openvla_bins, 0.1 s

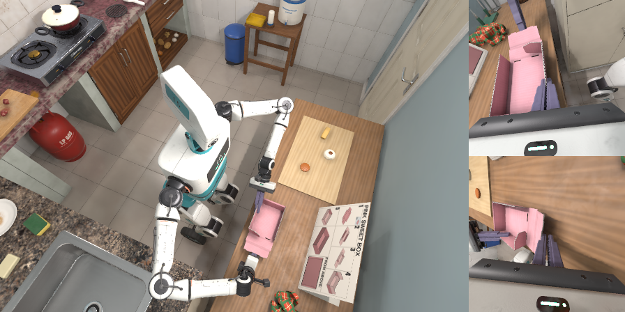R 93 474 1234, 23 -7 97, -32 93 15, 5. L 120 285 1361, -17 96 21, -91 -24 33, 2. Base. Camera 1356, 0 -49 -87

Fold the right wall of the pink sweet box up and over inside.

130 125 129 132 130 127 52 128 129 129 132 129 127 0 128 128 128
